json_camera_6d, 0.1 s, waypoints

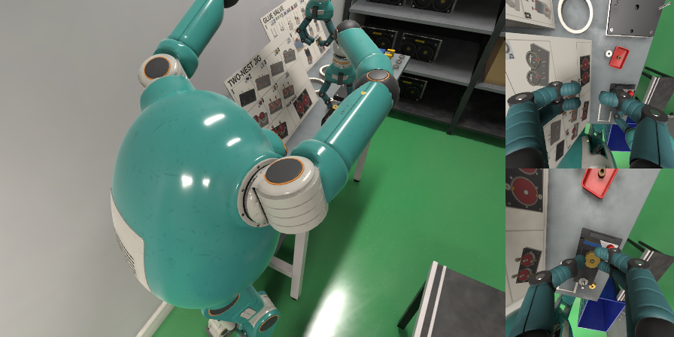R 267 -205 1096, 2 71 71, 98 14 -17, 14, tips 0 -14 144, 12 14 145, -12 18 146. L 212 -414 1134, 3 72 69, 85 34 -40, 23, tips 0 21 129, 12 -19 130, -12 -19 130. Base. Camera 1619, -4 -71 -70
{"right": {"position": [0.267, -0.205, 1.096], "rotation": [0.215, -0.695, 0.686, 0.976, 0.137, -0.168], "gripper": 0.014, "thumb": [0.000, -0.014, 0.144], "index": [0.012, 0.014, 0.145], "middle": [-0.012, 0.018, 0.146]}, "left": {"position": [0.212, -0.414, 1.134], "rotation": [0.522, -0.602, 0.604, 0.852, 0.343, -0.395], "gripper": 0.023, "thumb": [0.000, 0.021, 0.129], "index": [0.012, -0.019, 0.130], "middle": [-0.012, -0.019, 0.130]}, "base": [0.000, 0.000, 0.000]}

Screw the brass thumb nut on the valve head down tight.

{"right": {"position": [0.267, -0.204, 1.095], "rotation": [0.217, -0.692, 0.689, 0.976, 0.138, -0.169], "gripper": 0.000, "thumb": [0.000, -0.006, 0.140], "index": [0.012, 0.008, 0.143], "middle": [-0.012, 0.010, 0.143]}, "left": {"position": [0.211, -0.414, 1.133], "rotation": [0.518, -0.601, 0.608, 0.854, 0.337, -0.395], "gripper": 0.021, "thumb": [0.000, 0.021, 0.129], "index": [0.012, -0.019, 0.130], "middle": [-0.012, -0.019, 0.130]}, "base": [-0.001, 0.000, 0.000]}
